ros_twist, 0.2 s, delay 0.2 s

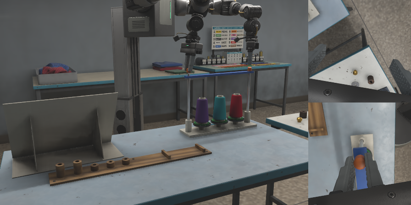R 316 -224 331, -11 -13 -99, -78 63 0, 18. L 573 263 323, 0 0 -100, 0 100 0, 110. Camera 649 -1589 485, -34 91 -22, 94 35 -2

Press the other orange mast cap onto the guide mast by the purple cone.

right_twist: {linear: {x: -0.001, y: 0.005, z: -0.016}, angular: {x: 0.00, y: 0.00, z: 0.00}}
right_gripper: {position: 0.000}
left_twist: {linear: {x: 0.000, y: 0.000, z: 0.000}, angular: {x: 0.00, y: 0.00, z: 0.00}}
left_gripper: {position: 0.110}
